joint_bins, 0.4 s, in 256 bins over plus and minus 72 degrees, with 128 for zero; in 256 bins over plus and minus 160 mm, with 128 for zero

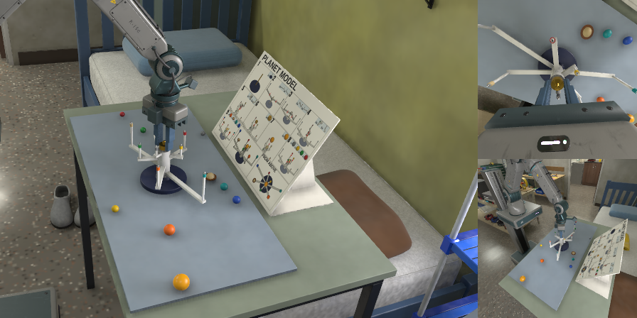R joints 7 38 8 104 -8 38 -29, 565 -9 130, -1 0 -100, 57 -82 -1, 25. Torso joints 582. Base. Camera 327 -1138 865, 31 77 -56, 95 -31 9

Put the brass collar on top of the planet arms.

128 128 128 128 128 128 128 34 128 128 128 128
